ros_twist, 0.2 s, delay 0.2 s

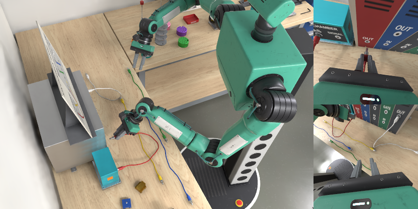R 476 -308 178, 34 53 -78, 84 -54 0, 25. L 616 17 65, 65 15 -75, 23 -97 -1, 12. Base. Camera 611 824 1327, -13 -60 -79, -99 17 4

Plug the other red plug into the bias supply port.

right_twist: {linear: {x: 0.000, y: 0.000, z: 0.000}, angular: {x: 0.00, y: 0.00, z: 0.00}}
right_gripper: {position: 0.025}
left_twist: {linear: {x: 0.011, y: 0.005, z: 0.001}, angular: {x: 0.00, y: 0.00, z: 0.03}}
left_gripper: {position: 0.000}
cmd_vel: {linear: {x: 0.000, y: 0.000}, angular: {z: 0.00}}
